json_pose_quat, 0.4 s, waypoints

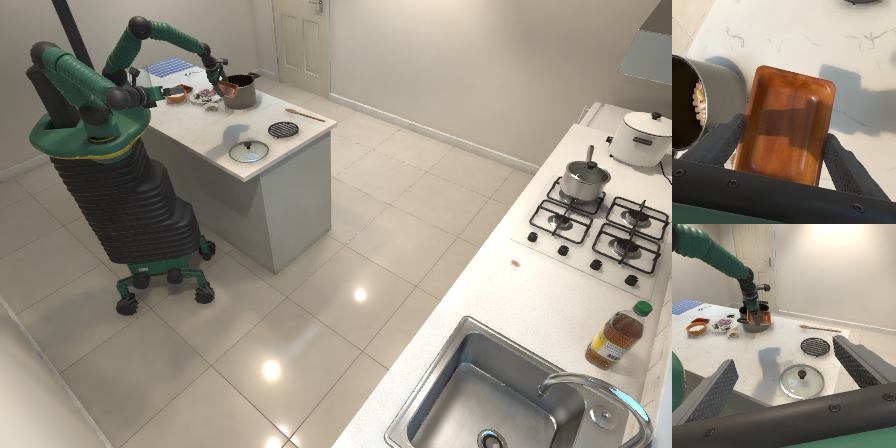R 393 -311 1416, 40 86 -31, 92 -35 19, 110. L 543 357 1135, 21 36 -91, -32 -85 -41, 88. Base. Camera 744 -1849 2054, 14 72 -68, 98 -19 0
{"right": {"position": [0.393, -0.311, 1.416], "rotation": [0.266, -0.636, -0.503, -0.522], "gripper": 0.110}, "left": {"position": [0.543, 0.357, 1.135], "rotation": [0.201, -0.960, 0.184, -0.071], "gripper": 0.088}, "base": [0.000, 0.000, 0.000]}

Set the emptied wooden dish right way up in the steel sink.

{"right": {"rotation": [0.265, -0.636, -0.503, -0.522]}, "left": {"position": [0.534, 0.221, 1.100], "rotation": [0.003, -0.978, 0.107, -0.182], "gripper": 0.075}}
